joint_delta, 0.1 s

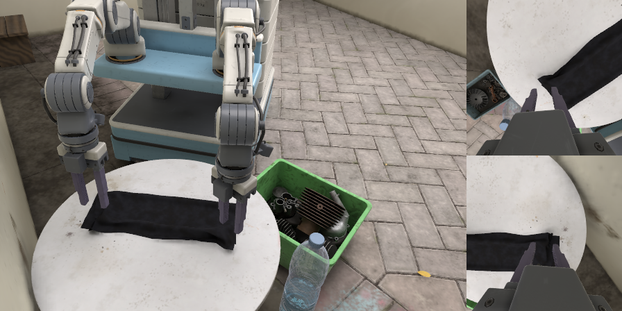R joints -19 60 46 0 67 17, 866 13 406, 11 3 -99, 3 -100 -3, 35. L joints 12 56 56 0 68 -41, 844 307 394, 0 0 -100, -48 -88 0, 30. Torso joints 163. Camera 1322 392 960, -77 -14 -62, -21 98 4

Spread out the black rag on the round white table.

R501533459494516490500 L500528469500503290500
